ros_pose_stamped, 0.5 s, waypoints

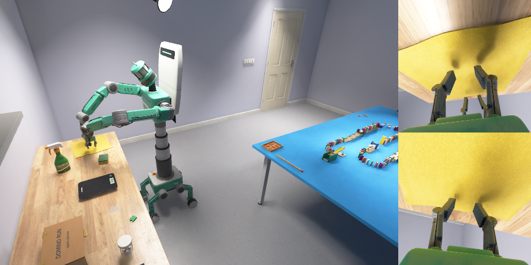R 621 -122 196, 1 -21 -98, 100 10 -1, 40. L 606 46 196, 4 -37 -93, 99 10 0, 41. Base. Camera 549 1780 1103, -42 -78 -46, -88 47 0
right_pose: {position: {x: 0.6209, y: -0.1216, z: 0.1958}, orientation: {x: 0.667, y: 0.737, z: -0.074, w: 0.077}}
right_gripper: {position: 0.0395}
left_pose: {position: {x: 0.6057, y: 0.0464, z: 0.1962}, orientation: {x: 0.658, y: 0.729, z: -0.130, w: 0.141}}
left_gripper: {position: 0.0411}
base: {forward: 0.0000, left: 0.0000, turn_left: 0.000}

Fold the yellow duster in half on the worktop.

right_pose: {position: {x: 0.6206, y: -0.1223, z: 0.1750}, orientation: {x: 0.667, y: 0.737, z: -0.074, w: 0.078}}
left_pose: {position: {x: 0.6052, y: 0.0462, z: 0.1745}, orientation: {x: 0.661, y: 0.726, z: -0.127, w: 0.140}}
left_gripper: {position: 0.0382}
